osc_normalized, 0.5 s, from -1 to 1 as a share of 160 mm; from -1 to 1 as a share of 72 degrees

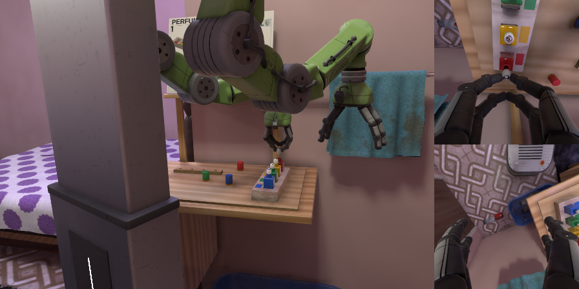R 459 -236 238, 2 0 -100, -1 100 0, 126, tips 18 -74 147, 18 74 147, -18 74 147, -18 -74 147. L 645 99 133, 24 11 -97, -41 91 0, 9, tips 18 11 146, 18 -13 145, -18 -5 144, -18 5 143. Base. Camera -461 -593 472, 72 65 -24, 66 -75 -4

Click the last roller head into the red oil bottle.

[0.000, 0.000, 0.000, 0.000, 0.000, 0.000, -1.00, 0.000, 0.000, 0.000, 0.000, 0.000, 0.000, 0.000, 0.000, 0.000, 0.000, 0.000, 0.000, 0.012, 0.007, -0.050, 0.000, 0.000, 0.000, 1.00, 0.000, -0.006, -0.006, 0.006, 0.008, -0.002, 0.000, 0.007, -0.007, 0.000, -0.009, -0.009, 0.000, 0.000, 0.000]
